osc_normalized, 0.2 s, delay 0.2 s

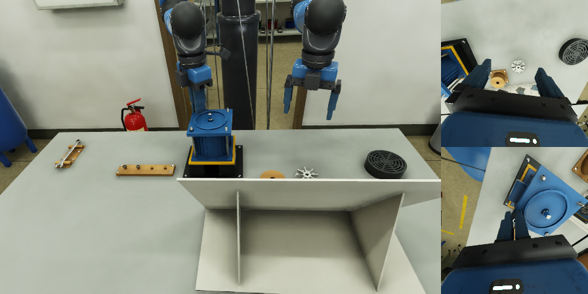R 418 -116 163, 0 0 -100, 79 61 0, 10. L 459 171 169, 0 0 -100, 34 94 0, 94. Camera 1042 -4 525, -78 -7 -63, -5 100 -6

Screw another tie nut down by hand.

[0.001, -0.002, 0.012, 0.000, 0.000, 0.000, 0.69, 0.000, 0.000, 0.000, 0.000, 0.000, 0.000, -1.00]
